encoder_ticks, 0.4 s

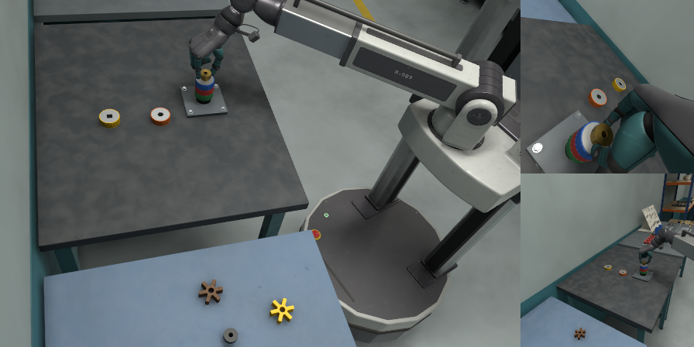R joints 51 94 167 29 -71 -54, 565 -489 111, 0 0 -100, 100 -2 0, 11, tips 16 24 122, 16 67 123, 7 34 81, -8 30 73, -17 30 64. Torso joints 615. Base. Camera 1112 387 1015, -43 -44 -78, -83 54 15
2629,3119,167,2378,1240,1436,11,16,24,122,16,67,123,7,34,81,-8,30,73,-17,30,64,615,0,0,2048

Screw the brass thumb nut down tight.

2541,3122,121,1974,1387,2171,0,16,37,119,17,58,121,7,32,74,-8,28,67,-15,30,60,615,0,0,2048
